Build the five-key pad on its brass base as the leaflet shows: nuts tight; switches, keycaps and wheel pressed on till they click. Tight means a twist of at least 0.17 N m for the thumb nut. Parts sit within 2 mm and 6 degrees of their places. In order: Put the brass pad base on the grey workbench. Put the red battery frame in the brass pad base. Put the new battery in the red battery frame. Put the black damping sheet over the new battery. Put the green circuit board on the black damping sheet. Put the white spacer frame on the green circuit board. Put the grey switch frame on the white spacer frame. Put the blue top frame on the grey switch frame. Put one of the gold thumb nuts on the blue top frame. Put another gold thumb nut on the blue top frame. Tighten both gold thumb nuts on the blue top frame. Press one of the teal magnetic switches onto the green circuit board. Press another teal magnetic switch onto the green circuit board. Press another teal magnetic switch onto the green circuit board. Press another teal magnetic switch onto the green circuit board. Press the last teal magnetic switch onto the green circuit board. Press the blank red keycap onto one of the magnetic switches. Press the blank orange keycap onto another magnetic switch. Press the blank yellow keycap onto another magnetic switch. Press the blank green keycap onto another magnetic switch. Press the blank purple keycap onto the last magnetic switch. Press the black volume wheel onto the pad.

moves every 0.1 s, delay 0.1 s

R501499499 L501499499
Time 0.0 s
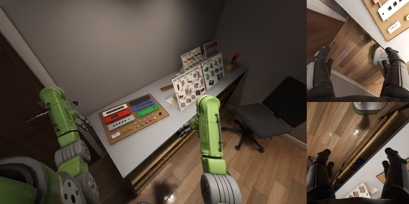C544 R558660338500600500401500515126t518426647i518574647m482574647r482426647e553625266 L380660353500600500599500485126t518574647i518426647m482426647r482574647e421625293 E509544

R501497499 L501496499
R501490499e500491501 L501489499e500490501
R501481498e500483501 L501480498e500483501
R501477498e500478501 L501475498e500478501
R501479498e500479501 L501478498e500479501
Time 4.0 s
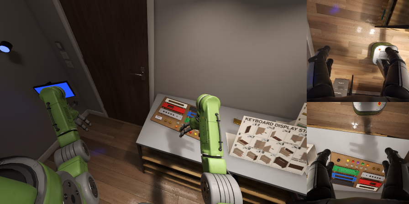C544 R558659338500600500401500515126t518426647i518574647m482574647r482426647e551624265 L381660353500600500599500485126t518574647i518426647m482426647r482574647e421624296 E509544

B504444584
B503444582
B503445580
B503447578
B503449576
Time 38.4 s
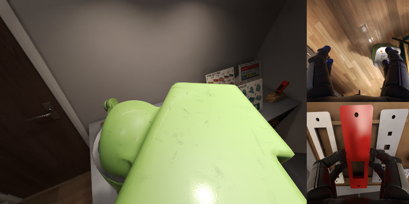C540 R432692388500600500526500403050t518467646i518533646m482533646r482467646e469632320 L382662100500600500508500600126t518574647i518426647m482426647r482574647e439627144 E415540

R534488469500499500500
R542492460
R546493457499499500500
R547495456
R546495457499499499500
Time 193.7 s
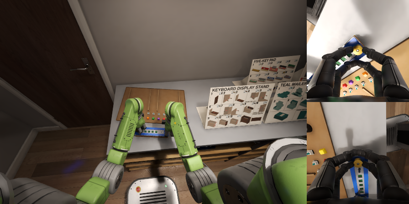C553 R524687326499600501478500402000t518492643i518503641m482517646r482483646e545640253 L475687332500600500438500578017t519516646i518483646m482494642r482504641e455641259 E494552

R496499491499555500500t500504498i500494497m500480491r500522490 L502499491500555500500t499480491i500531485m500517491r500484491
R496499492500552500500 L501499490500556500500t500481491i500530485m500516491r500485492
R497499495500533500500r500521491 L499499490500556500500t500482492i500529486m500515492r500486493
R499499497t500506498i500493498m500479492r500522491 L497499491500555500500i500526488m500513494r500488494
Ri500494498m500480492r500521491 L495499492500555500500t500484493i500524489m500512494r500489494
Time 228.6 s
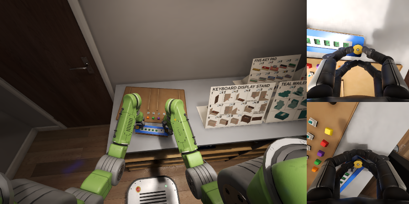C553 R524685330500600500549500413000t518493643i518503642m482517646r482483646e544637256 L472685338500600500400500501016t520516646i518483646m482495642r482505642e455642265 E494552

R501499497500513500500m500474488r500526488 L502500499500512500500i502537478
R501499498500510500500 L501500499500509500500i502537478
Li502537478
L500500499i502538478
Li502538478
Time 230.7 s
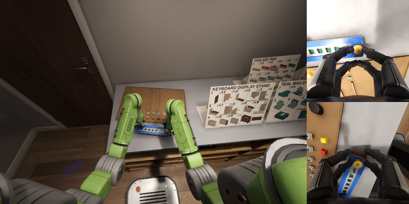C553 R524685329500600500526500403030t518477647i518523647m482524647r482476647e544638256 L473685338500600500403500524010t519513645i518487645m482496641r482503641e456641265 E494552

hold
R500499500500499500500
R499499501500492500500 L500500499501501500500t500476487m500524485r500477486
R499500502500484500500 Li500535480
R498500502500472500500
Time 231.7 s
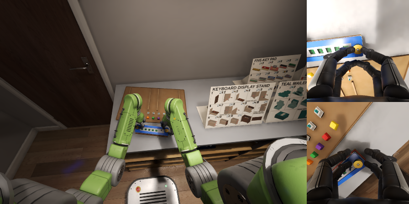C553 R523685331500600500566500425031t518477647i518523647m482524647r482476647e544636257 L473685338500600500403500525010t519513645i518486645m482495643r482502641e456641265 E494552

Lt500477489i500533482m500524486
Lm500523486
Rt500503500i500497500m500497500r500503500 L500501499500500500500t500478489i500532482r500480488
Rt500509500i500491500m500491500r500508500 Lm500523486r500481488
Rt500504500i500497500m500497500r500504500 Li500531483m500522486r500481489
Rt500508497i500488496m500488496r500512496
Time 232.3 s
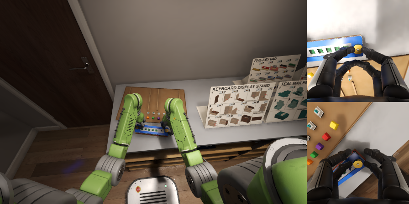C553 R523685331500600500566500425025t518480647i518521647m482521647r482479647e543636258 L473685338500600500403500525012t519514646i518486646m482494644r482502642e456641265 E494552

Rt500516493i500476489m500476489r500524489 Lt499478489i500531484m500522487r500481489
Rt500524488i500465481m500464480r500536481
R500499500t500520490m500464480r500536480 Li500533483m500523486
Ri500479488m500464480
Ri500480488
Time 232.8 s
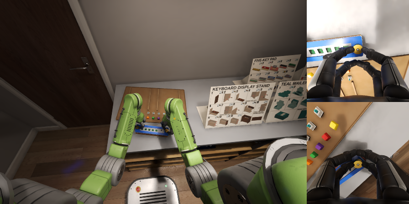C553 R524686331500600500566500425000t518493643i518503641m482516646r482484645e544636258 L473685338500600500403500525015t519515646i518484646m482493644r482503642e456641265 E494552

Lt500476488i500534481m500524485r500480488
hold
hold
Lt500474487i500536480m500525484r500479487
hold
Li500537479m500526483r500478486
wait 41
R500499499500502500500
R501499498500512500500
R502499497500520500500
R501499498500515500500
R500499499500506500500
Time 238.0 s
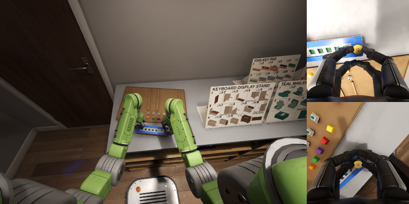C553 R524686330500600500553500415000t518493643i518503641m482516646r482484645e544637257 L473685338500600500403500525016t519515646i518483646m482493644r482503642e456641265 E494552

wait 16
Li501537479
Li501537479
Li501537479
Li501537479
Li501537479
Li501537479
Li501537479
Li501537479
Li501537479
Li501537479
Li501537479
Li501537479
Li502537479
Li502537479
Li502537479
Li502537479
Li502537479
Lt499473486i502537479
Li502537479
Li502537479
Li502537479
Li502537479
Li502537479
R500499499500504500500 Li502537479
R500499498500510500500 Li502537479
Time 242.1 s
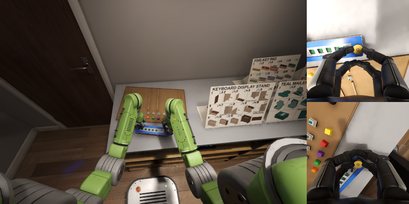C553 R524686330500600500550500413000t518493643i518503641m482517646r482484645e544637257 L473685338500600500403500525016t519515646i518483646m482493644r482503642e456641265 E494552

R500499498500511500500 Li502537479
Li502537479
R500499499 Li501537479
Li501537479
Li501537479
Li501537479
Li501537479
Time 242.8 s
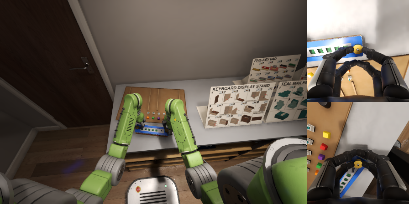C553 R524686330500600500540500409000t518493643i518503641m482517646r482484645e544637257 L473685338500600500403500525016t519515646i518483646m482493644r482503642e456641265 E494552

Li501537479
Li501537479
Li501537479
Li501537479
Li501537479
Li501537479
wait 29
L502502498500512500500
L503502498500522500500
L502502498500516500500
hold
hold
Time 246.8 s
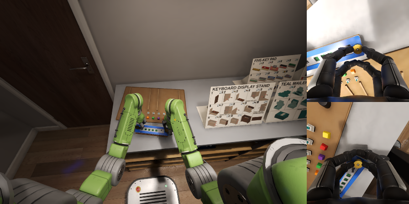C553 R524686330500600500540500409000t518493643i518503641m482517646r482484645e544637257 L474685338500600500410500544017t520515646i518483646m482493644r482503642e456641265 E494552

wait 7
Li501538479
hold
Li501538479
Li501538479
Li502538479
Li502538479
Li502538479
Li502538479
Li502538479
Li502538479
Li502538479
Li502538479
Li502538479
Li502538479
Li502538479
Li502538479
Li503538479
Li503538479
Li503538479
Li503538479
Li503538479
Li503538479
Li503538479
Li503538479
Li503538479
Li503538479
Li503538479
Li503538479
Li504538479
Li504538479
Li504538479
Li504538479
Li504538479
Li504538479
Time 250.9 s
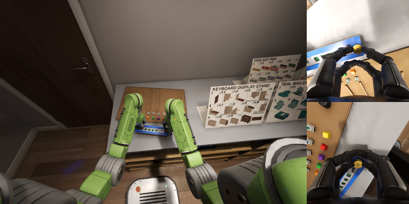C553 R524686330500600500540500408000t518493643i518503641m482517646r482484645e544637256 L474685338500600500410500544017t520515646i518483646m482493644r482503642e456641265 E494552

Li504538479
Li504538479
Rt500514492i500482489m500466481r500534482 Lt499483493i503525489m500517491r500486492
Rt500504498i500494497m500478490r500521491 Lt500497499i501505499m500503499r500497499
Rt500491503i500511504m500497499r500503499 Lt500501500i500499500m500499500r500501500
Rt500484504i500520506m500506501r500493501 Lt500501500i500499500m500499500r500501500
Rm500507501r500493501 Lt500502500i500499500m500499500r500502500
Ri500513503 L500500499501501500500t500502500i500498500m500497500r500504501
Rm500503500 Lt499506500i500495500m500489501r500513503
Rr500499500 Lt499504500i500496500m500488502r500515503
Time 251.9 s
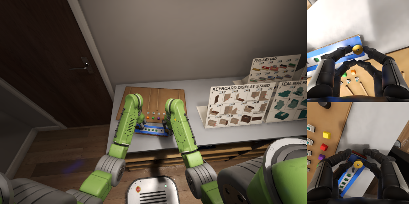C553 R524685329500600500540500408028t518478647i518521646m482523647r482477647e544637256 L474685337500600500411500545023t520519647i518480647m482490645r482506643e456641265 E494552

Lt499503500i500498500m500490502r500514503
Lt499501500m500494501
Lr500505501
hold
hold
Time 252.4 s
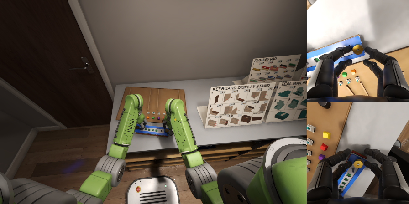C553 R524685330500600500540500408030t518477647i518523647m482524647r482476647e544637256 L474685338500600500411500545031t518523647i518477647m482477646r482523646e456641264 E494552

hold
R499495500 L499495499
R498484502501499500500 L497483498m500499500
R492478509502495498500 L488476495
R479484523503486493500 L472479489
R467493536505479490500 L458486485
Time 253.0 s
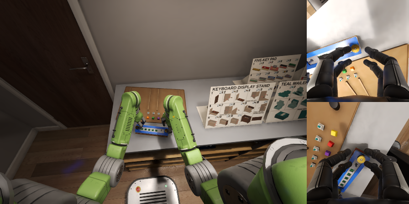C553 R522679333502600502545501411030t518477647i518523647m482524647r482476647e543635259 L470678336500600501411499545031t518523647i518477647m482477646r482523646e455639264 E494552

R460499543508475490500 L451491483
R459503545510474490500 L448493482499500500500
R460504545511473491500 L448494481
R462504543512474492500 L449494481
R465504540512475494500 L449493481
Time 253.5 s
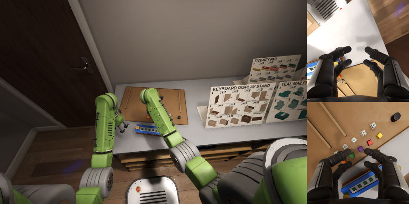C553 R502680357517596521581499441030t518477647i518523647m482524647r482476647e530631276 L444674327501600501411500545031t518523647i518477647m482476646r482523646e449637254 E494552

R471506533511479496500 L449493481
R481510522508486499500 L449494481
R490512511505493500500 L449494481
R497508504503497500500 L449494482
L449494482
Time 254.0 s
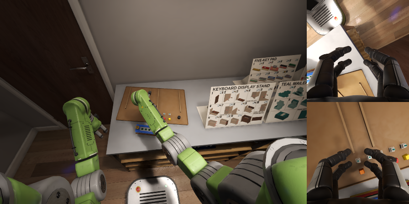C553 R490685371515592537593499464030t518477647i518523647m482524647r482476647e523631283 L416670317501600501411500545031t518523647i518477647m482476646r482523646e444633249 E494552

L449493481
L449493481
R501499499 L448493481
L448493482
L449493482
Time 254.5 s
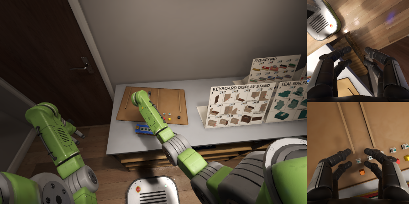C553 R490685371514591538594500465030t518477647i518523647m482524647r482476647e523632282 L388667307501600500411501545031t518523647i518477647m482476646r482523646e436629251 E494552

L450493482
L451493482
L456494483
L466495487
L478496492
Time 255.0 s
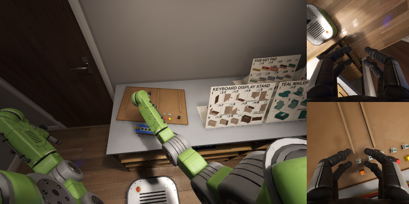C553 R490685371514591538594500465030t518477647i518523647m482524647r482476647e524632282 L362664298501600500411501545031t518523647i518477647m482476646r482523646e423624255 E494552

L491497496
L499498498
hold
hold
hold
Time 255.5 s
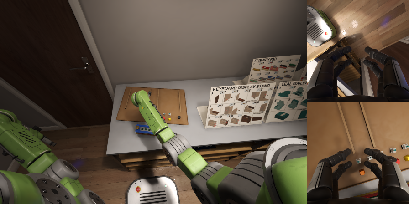C553 R490685371514591538594500465030t518477647i518523647m482524647r482476647e523632282 L358664297500600500411500545031t518523647i518477647m482476646r482523646e420623255 E494552

hold
L501499500
R502499500 Le501486500
hold
Re500501501 L502498499e502489499
hold
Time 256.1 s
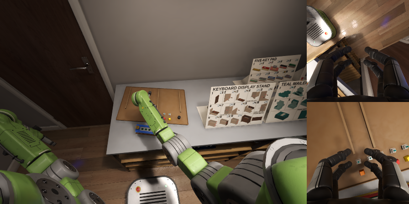C553 R490685371514591538594500465030t518477647i518523647m482524647r482476647e524632282 L358664297500600500411500545031t518523647i518477647m482476646r482523646e420622255 E494552

R501500499t500502500i500498500m500498500r500502500e500507501
R501506498500499500500t500505500i500495500m500495500r500505500e500509500
R501510499500498501500e501505500
R501508500t500502499i500497499m500497499r500503499
R502504499t500509497i500487496m500487496r500513496
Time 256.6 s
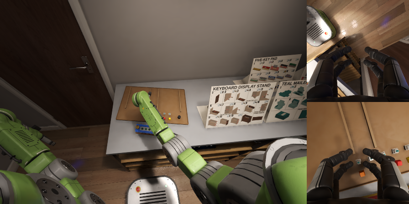C553 R491687371513591538594500467022t518481647i518519647m482520647r482480647e524633282 L358663297500600500411500545031t518523647i518477647m482476646r482523646e420620255 E494552

R501504499t500502499i500497499m500497499r500503499 L501499499
R501509499t500507498i500490497m500490497r500510497
R501510499t500496502i500506502m500505502r500495502
R501507499
R501504499m500507503r500493503
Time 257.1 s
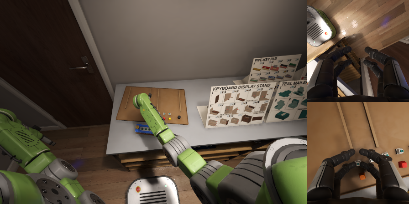C553 R491691371513591538594500467012t518485645i518513645m482513645r482487645e524634282 L358663297500600500411500545031t518523647i518477647m482476646r482523646e420620255 E494552

Ri500503501
hold
Rm500504501r500496501
Rt500502500i500499500m500502501r500499501
R501501499t500503499i500496499m500498500r500503500
R501500499t500508497i500489496m500490497r500510497
Rt500501500i500499500m500500501r500499501
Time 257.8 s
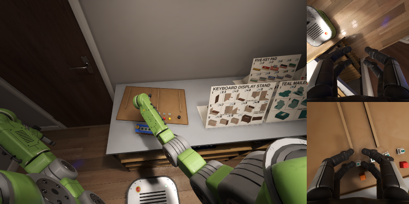C553 R490691371513591538594501467016t518484646i518516646m482516646r482485646e524634282 L358663297500600500411500545031t518523647i518477647m482476646r482523646e420620255 E494552

R501499499m500502501
Rt500496502m500504502
Rm500503501r500497501
Rt500501500i500500501m500500501r500500501
Rt500505500i500496500m500496500r500505500
hold
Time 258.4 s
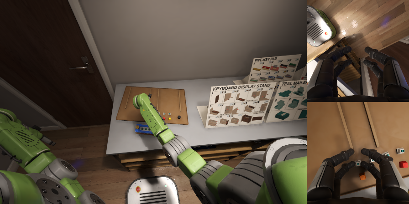C553 R490691371513591538594501467015t518485647i518516647m482515647r482485647e524634282 L358663297500600500411500545031t518523647i518477647m482476646r482523646e420620255 E494552

Rt500505500i500495500m500494500r500506500
Rt500505500i500495500m500499500r500501499
Rt500505500r500501499
Rt500505500i500495500m500500499
Ri500495500
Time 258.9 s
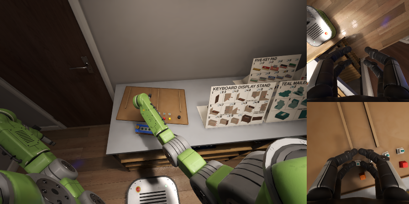C553 R490691371513591538594501467000t518493647i518509647m482513647r482487647e524634282 L358663297500600500411500545031t518523647i518477647m482476646r482523646e420620255 E494552

Rt500501499i500498499m500496499r500504499
Rt500504497i500494496m500492497r500508497
hold
Rt500505498i500494497m500492497r500508497
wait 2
Ri500494498
hold
R501499499
R501498499
R501496499
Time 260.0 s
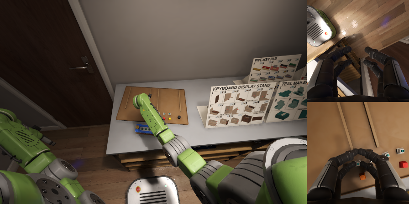C553 R490691371513591538594501467000t518495646i518507646m482512646r482488646e524634282 L358663297500600500411500545031t518523647i518477647m482476646r482523646e420620255 E494552

R501494500
hold
hold
hold
R501496499
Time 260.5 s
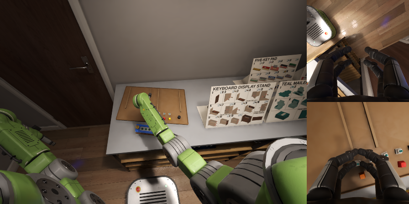C553 R491690371513591538594500467000t518495646i518507646m482512646r482488646e524634282 L358663297500600500411500545031t518523647i518477647m482476646r482523646e420620255 E494552

R501492499
R501486498
R500482496500503500500
R498481485500515500500
R496483474500527499500
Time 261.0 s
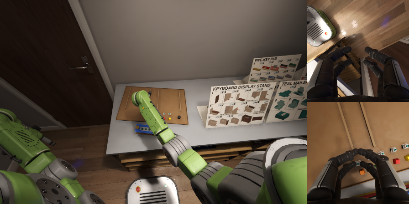C553 R490683370515591538593501462000t518495646i518507646m482512646r482488646e524633281 L358663297500600500411500545031t518523647i518477647m482476646r482523646e420620255 E494552

R494487468499534499500
R493491466499536500500
R493493466500537500500
R494494465499538499500
R494493465499538500500
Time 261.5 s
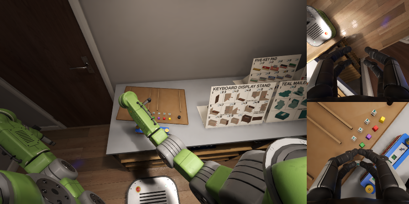C553 R487678352534591522552501415000t518495646i518507646m482512646r482488646e518629280 L358663297500600500411500545031t518523647i518477647m482476646r482523646e420620255 E494552

R494493466499538500500
R495495467499537500500
R495496469499533500500
R497502476499525499500
R498506485499517499500
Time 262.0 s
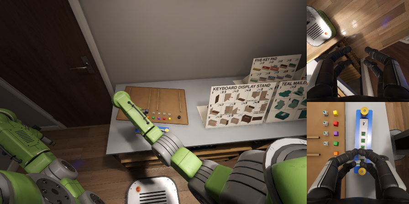C553 R484675334540592497490501400000t518495646i518507646m482512646r482488646e513623281 L358663297500600500411500545031t518523647i518477647m482476646r482523646e420620255 E494552

R500505492499509500500
hold
hold
hold
R501507499
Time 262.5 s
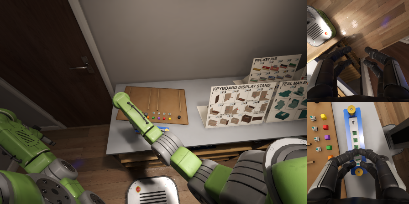C553 R484677331540591492479500402000t518495646i518507646m482512646r482488646e513622281 L358663297500600500411500545031t518523647i518477647m482476646r482523646e420620255 E494552

R502514499e500507501
R502514499e500504500
R501509500e500502500
R501507499e500503500
R501506499e500502500
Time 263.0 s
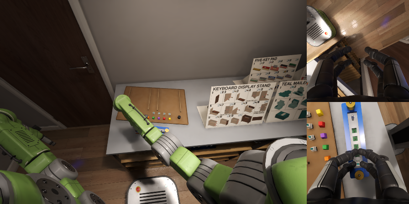C553 R484683331540591491479500402000t518495646i518507646m482512646r482488646e513624281 L358663297500600500411500545031t518523647i518477647m482476646r482523646e420620255 E494552

R501504499
Rm500495499r500504499
hold
hold
R502502499t500507496i500490495m500491496r500509496
R502503499i500489495m500489496r500510496
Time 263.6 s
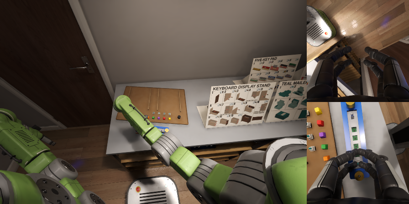C552 R484684332540591492479500402000t518496646i518506645m482508645r482492645e513625282 L358663298500600500411500545031t518523647i518477647m482476646r482523646e420620255 E494552

Rt500508496i500488494m500488495r500511495e499499500
R502504499t500509495i500486493m500487494r500512494
R502505499t500510495i500486493m500486493r500514494
Rt500511495i500485492m500484493r500515493
Rt500512495i500484492m500483492r500516493
Rt500513494i500483491m500482491r500517492
